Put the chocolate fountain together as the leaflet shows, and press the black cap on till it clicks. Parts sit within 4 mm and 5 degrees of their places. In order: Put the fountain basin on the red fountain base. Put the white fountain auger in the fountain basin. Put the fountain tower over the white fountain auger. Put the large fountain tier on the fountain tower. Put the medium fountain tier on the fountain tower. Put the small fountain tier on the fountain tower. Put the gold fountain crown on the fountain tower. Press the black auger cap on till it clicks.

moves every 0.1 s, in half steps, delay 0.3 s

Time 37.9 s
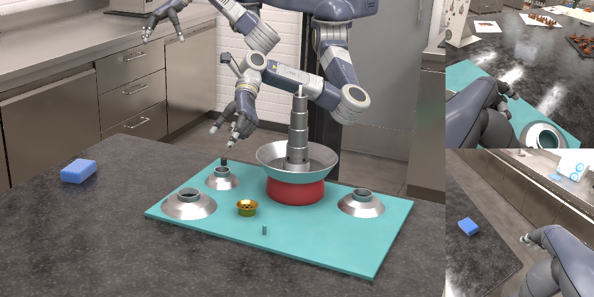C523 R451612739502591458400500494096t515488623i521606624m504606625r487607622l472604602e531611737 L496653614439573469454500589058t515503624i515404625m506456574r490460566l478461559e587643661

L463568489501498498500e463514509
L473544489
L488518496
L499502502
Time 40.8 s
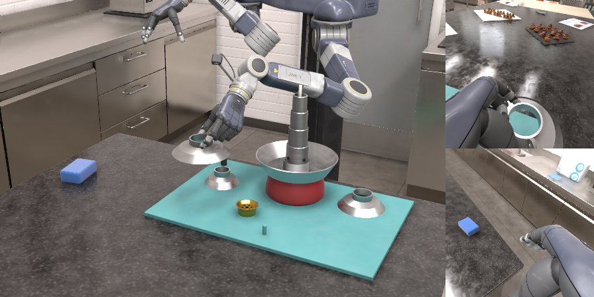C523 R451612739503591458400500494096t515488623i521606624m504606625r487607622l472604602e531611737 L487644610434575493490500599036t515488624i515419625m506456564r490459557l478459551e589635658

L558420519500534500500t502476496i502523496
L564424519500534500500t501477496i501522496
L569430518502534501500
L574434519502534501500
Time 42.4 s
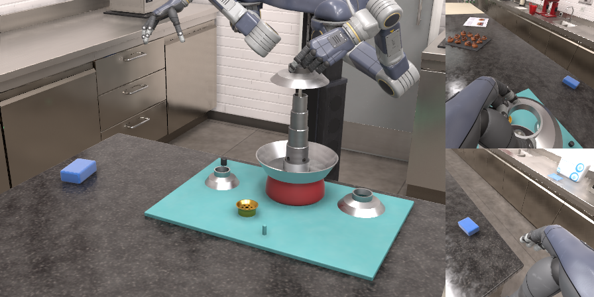C523 R452612739503591458400500494096t515488623i521606624m504606625r487607622l472604602e531611736 L549604623453574547571501570035t515488624i515420625m506455563r490457556l478458551e621621664

L500504503
L500528500
L500554497
L501570498502502501500
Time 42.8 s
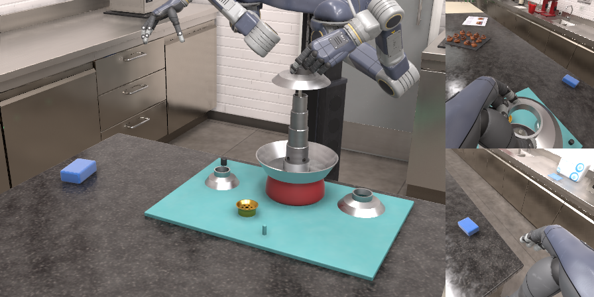C523 R451612739503591458400500494096t515488623i521606624m504606625r487607622l472604602e531611736 L549604623453574547571501570035t515488624i515420625m506455563r490457556l478458551e621622664

L500576503t501480497i502519497
L501582506500500500500e506554525
L500586507e507554530
L502586507e502554530
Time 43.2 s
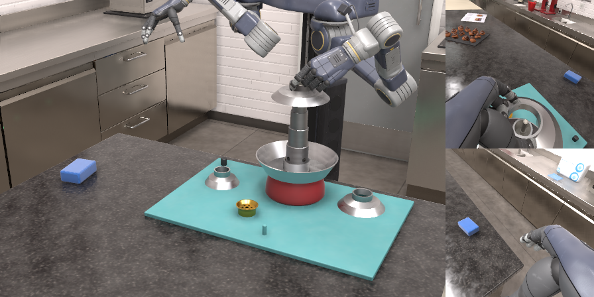C523 R451612739503591458400500494096t515488623i521606624m504606625r487607622l472604602e531611736 L549616623453574548572500569035t515488624i515420625m506455563r490457556l478458551e621629666

L504584505e498552529
L503584502e495548529
L502578504e494542528
L502562504e496532522
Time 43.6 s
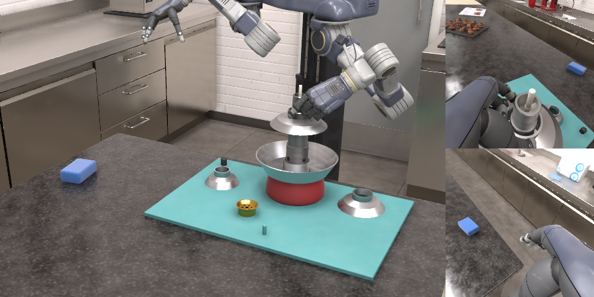C523 R451612739503591458400500494096t515488623i521606624m504606625r487607622l472604602e531611736 L549636623453574548572500570035t515488624i516420625m506455563r490457556l478458551e622641672

L503538502
L503518502
hold
hold
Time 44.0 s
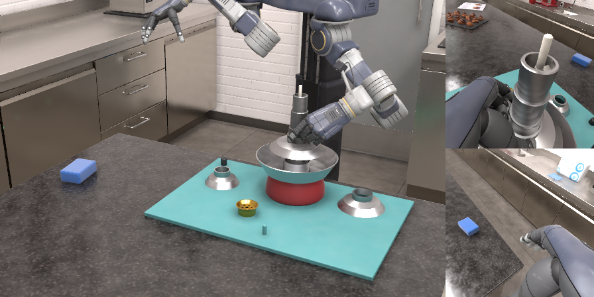C523 R451612739503591458400500494096t515488623i521606624m504606625r487607622l472604602e531611736 L549651623453574548572501570035t515488624i516420625m506455563r490457556l478458551e621650678

L500500503
Lt501485498i501515498
Lt500495500i500505500
Lt500501500i500499500
Lt500502500i500498500
Lt500503500i500497500
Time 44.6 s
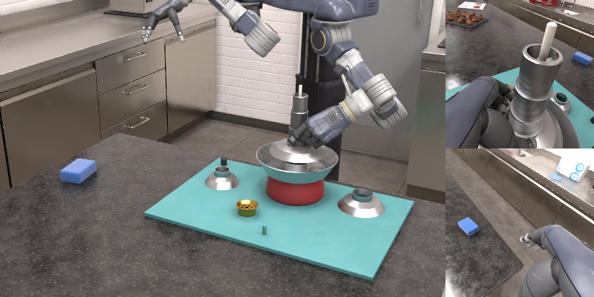C523 R451612739503591458400500494096t515488623i521606624m504606625r487607622l472604602e531611736 L549652623453574548572501570036t516488624i516419625m506455563r490457556l478458551e621651678

Lt500504500i500497500
Lt499506500i499494500m500501505r500502503l501502502
Lt499504500i499496500m500501506r501503504l500501503
Lm500500506r500501504l501502506
Lm500500506r500501507
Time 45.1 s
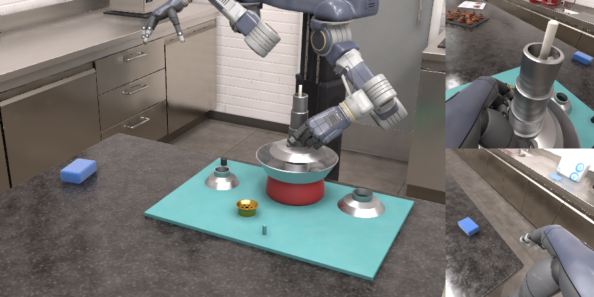C523 R451612739503591458400500494096t515488623i521606624m504606625r487607622l472604602e531611736 L550653623453574548572500570042t516492624i516415625m506455563r490457556l478458551e621652678

L502496501t500504500i500496500m500501505l500500502
L509486492t500505500i500495500l500500502
L519476482t500504500m500500502r500500502
L537482468500494500500
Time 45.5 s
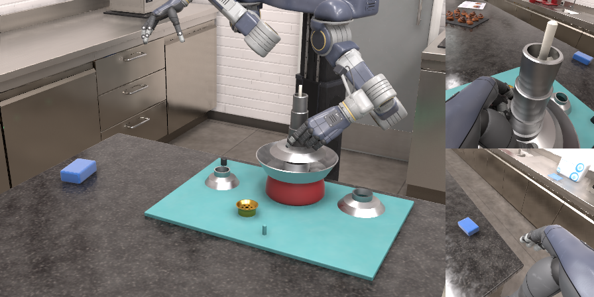C523 R451612739503591458400500494096t515488623i521606624m504606625r487607622l472604602e531611736 L550653623453574548572500570047t515496624i515411626m506456572r490460564l479460557e621651678

L557498455498490499500t501500500l500500501
L571514451498486499500t500499500l500500501e516482499
L577526453498484499500e519488505
L580534461498482499500e517496511
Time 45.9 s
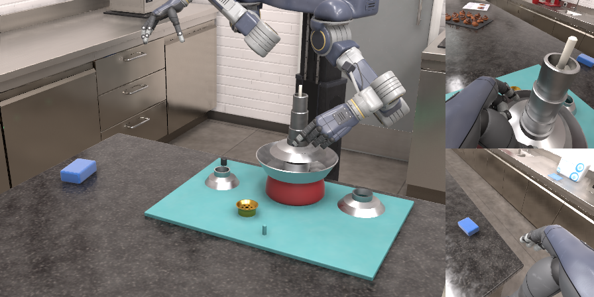C523 R451612739503591458400500494096t515488623i521606624m504606625r487607622l472604602e531611736 L557650616451574546569500572053t515500624i515407625m506456574r490460566l479461559e622647676

L584540469498482499500e516502515
L584544476498482499500e515504517
L582548482498482499500e514508518
L580550488500482497500e514508518
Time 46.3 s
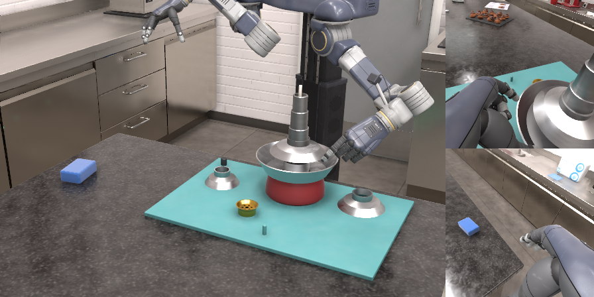C523 R452612739503591458400500494096t515488623i521606624m504606625r487607622l472604602e531611736 L572656607447574540561500579052t515499624i515407625m506456574r490460566l478461559e625646677

L577552491500484497500e512508517
L564546496498488499500e509506512
L546534500500492500500
L523518503
